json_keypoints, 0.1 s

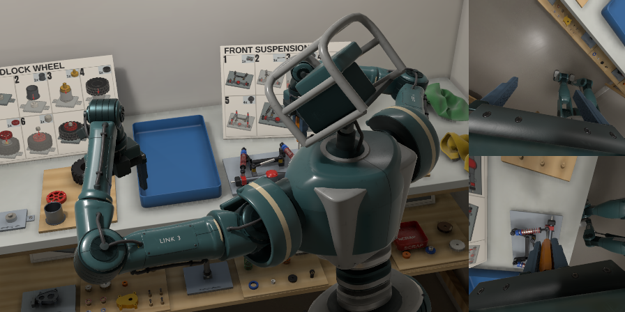R 427 -248 159, 0 0 -100, -99 15 0, 20. L 339 372 308, 0 0 -100, 0 -100 0, 110. Base. Camera -733 849 1213, 65 -49 -58, -61 -79 -3
{"right": {"points": [426.8, -247.3, 279.2, 446.5, -250.6, 159.2, 406.8, -244.6, 159.3]}, "left": {"points": [339.0, 371.9, 428.1, 339.1, 306.8, 308.1, 338.9, 436.8, 308.0]}, "base": [0.0, 0.0, 0.000]}

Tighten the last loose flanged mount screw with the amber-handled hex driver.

{"right": {"points": [427.0, -247.4, 279.2, 440.6, -258.2, 159.2, 412.7, -237.1, 159.3]}, "left": {"points": [338.8, 371.9, 428.2, 339.0, 306.8, 308.3, 338.7, 436.8, 308.1]}, "base": [-0.1, -0.1, 0.000]}
